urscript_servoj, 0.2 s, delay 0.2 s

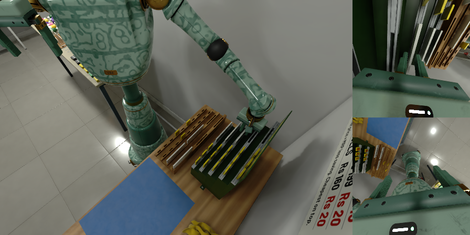R joints 122 25 -93 106 -96 112 -136, 342 -64 714, 0 0 -100, 0 -100 0, 110. L joints 11 49 4 55 77 -96 -42, 323 632 272, 0 0 -100, -67 -74 0, 20. Torso joints 712. Base. Camera 728 337 959, -57 -4 -82, -3 100 -3
servoj([2.1284, 0.4286, -1.6268, 1.8496, -1.6747, 1.9576, -2.3661]) # right
rq_move(0) # right
servoj([0.1863, 0.8577, 0.0707, 0.9627, 1.3392, -1.6714, -0.7273]) # left
rq_move(209) # left
set_torso([0.712])
set_base([0.000, 0.000, 0.0000])

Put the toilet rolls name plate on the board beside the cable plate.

servoj([2.1286, 0.4289, -1.6264, 1.8505, -1.6746, 1.9575, -2.3654]) # right
servoj([0.1544, 0.8776, 0.0885, 1.0263, 1.3754, -1.7166, -0.6782]) # left
set_base([0.000, 0.000, -0.0003])
